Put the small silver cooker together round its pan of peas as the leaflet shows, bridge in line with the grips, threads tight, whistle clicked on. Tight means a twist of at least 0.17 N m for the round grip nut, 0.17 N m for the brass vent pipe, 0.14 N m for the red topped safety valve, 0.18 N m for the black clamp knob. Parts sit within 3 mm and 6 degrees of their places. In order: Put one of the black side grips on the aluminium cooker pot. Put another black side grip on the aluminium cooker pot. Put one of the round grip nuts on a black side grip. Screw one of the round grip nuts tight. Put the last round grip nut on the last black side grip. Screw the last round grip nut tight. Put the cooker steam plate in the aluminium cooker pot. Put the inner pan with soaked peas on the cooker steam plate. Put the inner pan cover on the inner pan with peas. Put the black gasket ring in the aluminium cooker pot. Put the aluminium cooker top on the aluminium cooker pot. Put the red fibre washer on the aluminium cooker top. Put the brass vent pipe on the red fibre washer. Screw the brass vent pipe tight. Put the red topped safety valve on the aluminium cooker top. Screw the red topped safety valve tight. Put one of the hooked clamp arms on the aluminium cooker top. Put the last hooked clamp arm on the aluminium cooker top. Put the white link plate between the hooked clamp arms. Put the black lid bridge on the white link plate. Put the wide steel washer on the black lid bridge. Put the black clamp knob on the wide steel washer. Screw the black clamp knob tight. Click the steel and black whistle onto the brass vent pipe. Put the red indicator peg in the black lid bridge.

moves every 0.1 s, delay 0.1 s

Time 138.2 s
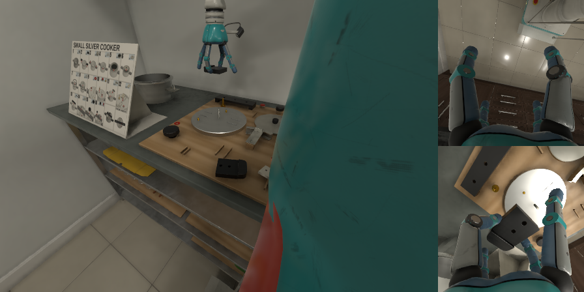C538 R494524398501600500449501414048t500471622i580500621m500532622r424500622e550448358 L415528188499600499586501552126t500573623i573500623m500427623r427500623e409461117 E440538

B532500499
B539500499
B546500498
B553500498
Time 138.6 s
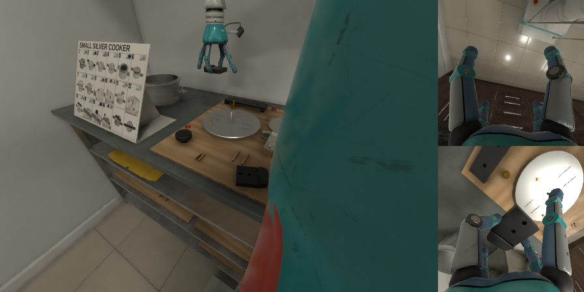C538 R494526402501600500447501415048t500471622i580500621m500532622r424500622e551450359 L412529193499600499587501550126t500573623i573500623m500427623r427500623e406463121 E440538

B559500498
B563500498
B566500498
B568499498
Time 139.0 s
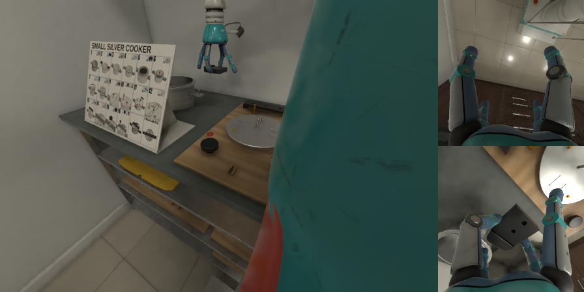C538 R492524404501600500448501415048t500471622i580500621m500532622r424500622e550448361 L410527194500600499586501550126t500573623i573500623m500427623r427500623e406461122 E440538

B570499499
B571499501
B571499501
B568500501
